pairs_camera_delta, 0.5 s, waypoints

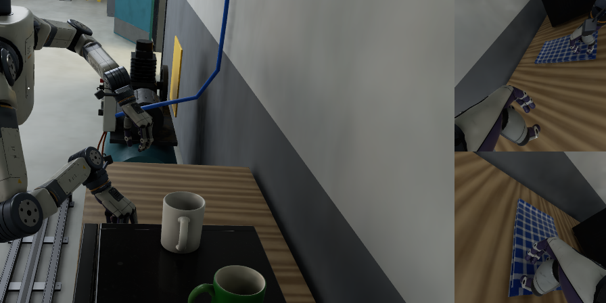R -300 225 1578, -12 92 37, 96 21 -19, 30, tips 15 24 124, 23 69 126, 6 69 125, -10 40 66, -22 39 59. L -298 -21 1836, -12 92 38, -86 -29 43, 32, tips 15 -23 124, 24 -70 125, 6 -70 125, -10 -40 66, -22 -39 59. Base. Camera 860, 12 -92 -38

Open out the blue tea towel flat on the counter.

R: position x=-1 y=+6 z=+2 grip=+1 thumb thumb_x=+0 thumb_y=+0 thumb_z=+0 index index_x=+0 index_y=+0 index_z=+0 middle middle_x=+0 middle_y=+0 middle_z=+0 ring ring_x=+0 ring_y=+0 ring_z=+0 little little_x=+1 little_y=+0 little_z=-1 | L: position x=+0 y=+0 z=+0 thumb thumb_x=+0 thumb_y=+0 thumb_z=+0 index index_x=+0 index_y=+1 index_z=+0 middle middle_x=+0 middle_y=+1 middle_z=+0 ring ring_x=+0 ring_y=+0 ring_z=+0 little little_x=+0 little_y=+0 little_z=+1 | base forward=+0 left=+0 turn_left=+0.0
